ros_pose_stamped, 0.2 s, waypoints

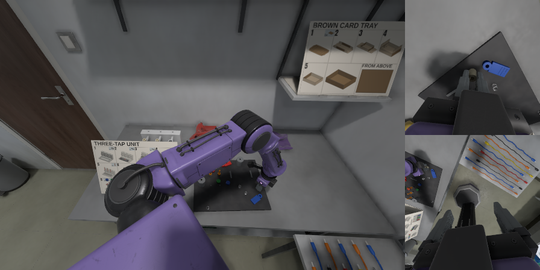R 392 -161 492, 0 0 -100, 0 -100 0, 94. L 551 158 45, 0 0 -100, -99 -10 0, 18. Base. Head 53 45. Camera 99 65 783, 42 56 -71, 80 -60 0
right_pose: {position: {x: 0.3925, y: -0.1614, z: 0.4923}, orientation: {x: -1.000, y: -0.001, z: 0.000, w: 0.000}}
right_gripper: {position: 0.0940}
left_pose: {position: {x: 0.5511, y: 0.1584, z: 0.0448}, orientation: {x: -0.743, y: 0.670, z: -0.001, w: 0.000}}
left_gripper: {position: 0.0184}
base: {forward: 0.0000, left: 0.0000, turn_left: 0.000}
head: {pan: 0.928, tilt: 0.791}

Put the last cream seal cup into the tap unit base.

right_pose: {position: {x: 0.3923, y: -0.1618, z: 0.4929}, orientation: {x: -1.000, y: -0.001, z: -0.001, w: 0.001}}
left_pose: {position: {x: 0.5579, y: 0.2749, z: 0.1188}, orientation: {x: -0.856, y: 0.517, z: -0.002, w: -0.002}}
left_gripper: {position: 0.0085}
base: {forward: 0.0001, left: 0.0000, turn_left: 0.000}
